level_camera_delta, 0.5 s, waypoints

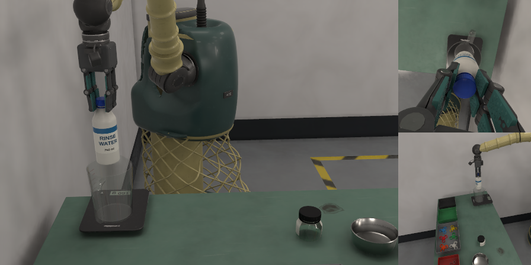R -249 367 1120, 0 100 0, -99 0 16, 29. Camera 708, -1 38 93, 100 2 0

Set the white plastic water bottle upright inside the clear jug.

R500599501500500500471
